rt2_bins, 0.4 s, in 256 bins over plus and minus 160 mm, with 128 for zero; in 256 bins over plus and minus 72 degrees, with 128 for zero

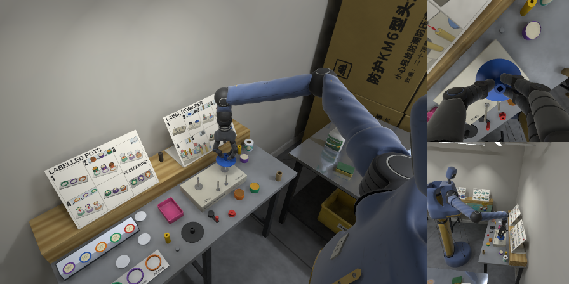R 705 -585 164, -7 2 -100, -91 -40 5, 12, tips 0 -17 176, 15 14 177, -15 21 178. Base. Camera 279 354 1155, 36 -67 -66, -88 -47 0

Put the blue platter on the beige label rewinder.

0 131 129 113 128 128 128 255 128 128 128 128 128 128 128 127 127 128 128 128
